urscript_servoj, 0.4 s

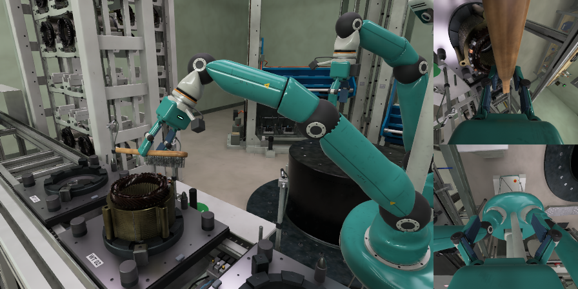R joints -58 25 63 -11 109 56, 299 53 1271, 0 0 -100, 0 -100 0, 96. L joints 19 30 36 -39 76 -37, 550 595 1204, 29 49 -82, 10 84 54, 30. Torso joints 536. Camera 32 948 1430, 62 -71 -33, -75 -66 0
servoj([-1.0201, 0.4354, 1.0927, -0.1911, 1.9095, 0.9835]) # right
rq_move(0) # right
servoj([0.3399, 0.5316, 0.6310, -0.6751, 1.3283, -0.6428]) # left
rq_move(176) # left
set_torso([0.536])

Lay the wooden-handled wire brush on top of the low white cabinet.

servoj([-1.0196, 0.4353, 1.0938, -0.1911, 1.9083, 0.9833]) # right
servoj([0.3094, 0.5008, 0.6490, -0.6874, 1.3683, -0.6334]) # left
rq_move(201) # left
